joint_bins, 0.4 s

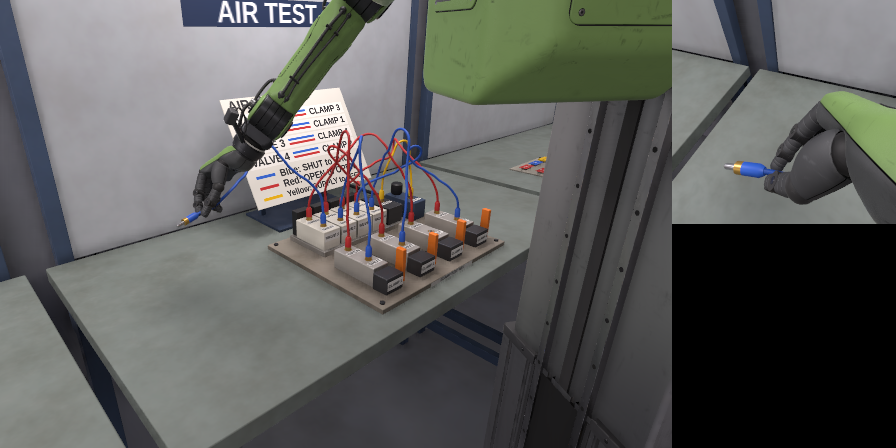R joints -50 84 95 -11 148, 380 -497 1034, 33 46 -82, 60 -78 -19, 0, tips 20 38 125, 21 57 126, 6 33 91, -11 40 108. Torso joints 930. Base. Camera 300 370 1361, -19 -90 -39, -98 20 0

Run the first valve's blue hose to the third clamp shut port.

123 138 135 126 141 0 128 128 128 128 128 128 128 128 128 128 128 128 128 128 128 128
